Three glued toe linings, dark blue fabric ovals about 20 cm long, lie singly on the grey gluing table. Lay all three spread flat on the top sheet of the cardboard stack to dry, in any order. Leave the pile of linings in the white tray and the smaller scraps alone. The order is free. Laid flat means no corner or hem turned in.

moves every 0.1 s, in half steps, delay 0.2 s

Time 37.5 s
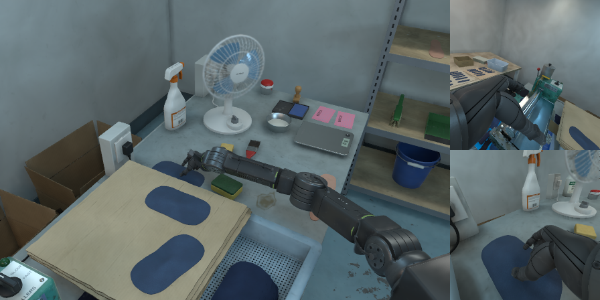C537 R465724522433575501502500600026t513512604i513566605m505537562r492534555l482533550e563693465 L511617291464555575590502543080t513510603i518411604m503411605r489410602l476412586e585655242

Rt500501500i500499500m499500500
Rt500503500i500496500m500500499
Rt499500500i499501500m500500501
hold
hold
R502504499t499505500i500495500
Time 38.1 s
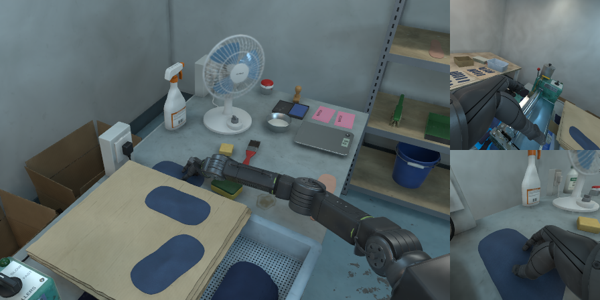C537 R465731522433574502502500600020t513516605i513562605m505536562r492534555l482533550e562697463 L511617291464555575590502543080t513510603i518411604m503411605r489410602l476412586e585655242

R503504500500502500500
hold
R502506499t499505500i500494500
Rt499505500i500494500
Rt499506500i500494500
Rt499506499i500493499
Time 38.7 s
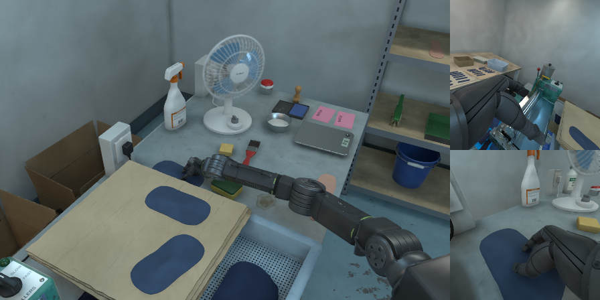C537 R465731522433574502503500600015t514520605i513558606m505536563r492534555l482533550e562697463 L511617291464555575590502543080t513510603i518411604m503411605r489410602l476412586e585655242

Rt498506499i500492499
Rt498506499i500492499
hold
Rt498504500i500494500
Rt498504500i500495500
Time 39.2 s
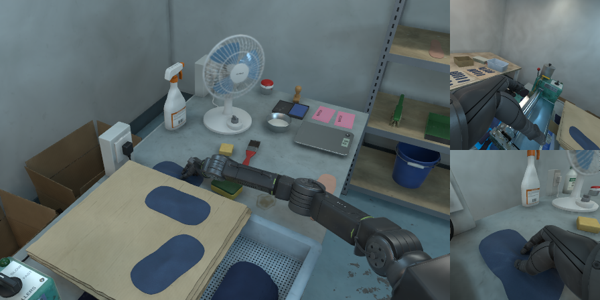C537 R465731522433574502503500600005t514526605i514551606m505536563r492534555l482533550e561697463 L511617291464555575590502543080t513510603i518411604m503411605r489410602l476412586e585655242

Rt498505500i500494500
Rt499506500i501493499
Rt499507499i501493498
Rt498508499i501492498
Rt498506499i501496499
